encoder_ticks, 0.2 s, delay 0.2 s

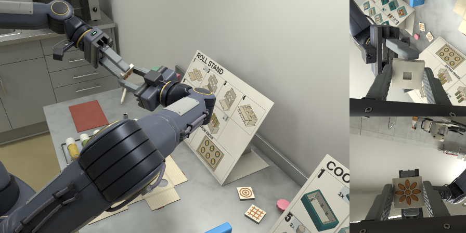R joints 18 36 33 85 54 77 -125, 474 -7 1227, -20 98 1, -93 -19 -30, 43. L joints -14 8 5 97 34 48 -1, 464 10 1237, 33 -79 -52, 14 59 -80, 44. Torso joints 530. Base. Camera 111 -643 1610, 51 63 -58, 78 -63 -1
2258,2456,2427,3014,2665,2923,621,43,1888,2137,2103,3157,2438,2590,2037,44,530,0,0,2048

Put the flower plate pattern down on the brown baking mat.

2257,2457,2427,3013,2665,2923,622,60,1888,2138,2103,3156,2437,2590,2038,37,530,0,0,2048
